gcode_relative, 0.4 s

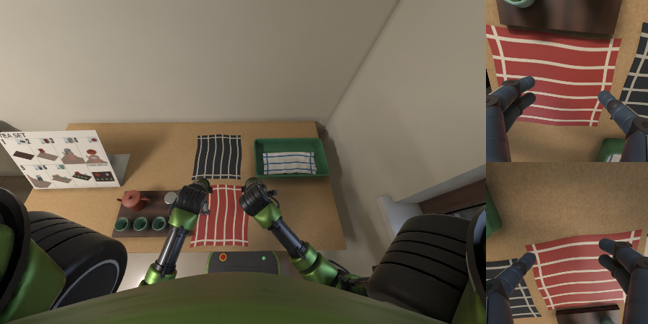R 347 -32 879, 1 0 -100, -100 3 -1, 81, tips 0 -50 146, 12 49 147, -12 49 147. L 341 160 879, 1 -1 -100, 100 3 1, 81, tips 0 50 146, 12 -48 147, -12 -48 146. Base. Camera 96 2 1655, 48 1 -87, 2 -100 0

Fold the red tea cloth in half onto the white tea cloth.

T1 G91 G1 X-19.1 Y28.9 Z-47.0 A0.2 B0.7 C1.8 S88.1
T2 G91 G1 X-20.2 Y25.6 Z-47.6 A0.3 B0.7 C-0.1 S88.1
T2 M100 (thumb) 0.0 0.9 0.0
